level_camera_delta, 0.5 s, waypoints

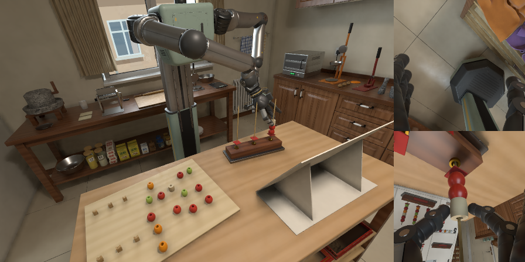R 331 435 792, 47 84 -28, 52 0 86, 24, tips 0 -22 145, 23 89 140, 0 19 147, -23 89 140. L 378 546 1216, 11 99 -13, -45 -7 -89, 126, tips 0 76 145, 23 -74 147, 0 -74 147, -23 -74 147. Base. Camera 1431, -5 50 87, 100 9 0

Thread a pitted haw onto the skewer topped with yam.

R486499517500500500513t500493500i500511491m500507500r500512490 L500500500500500500500 B500500500
